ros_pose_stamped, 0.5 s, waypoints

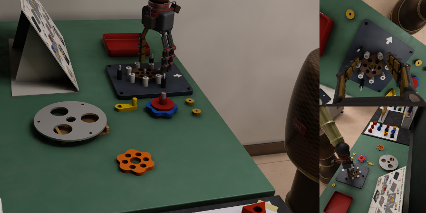R 569 -313 58, 0 1 -100, -52 85 1, 89. Camera 1029 952 693, -31 -80 -51, -95 31 9
pose: {position: {x: 0.5692, y: -0.3125, z: 0.0579}, orientation: {x: -0.269, y: 0.963, z: 0.003, w: 0.000}}
gripper: {position: 0.0890}

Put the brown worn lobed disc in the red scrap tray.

pose: {position: {x: 0.5690, y: -0.3127, z: 0.0385}, orientation: {x: -0.269, y: 0.963, z: 0.003, w: 0.000}}
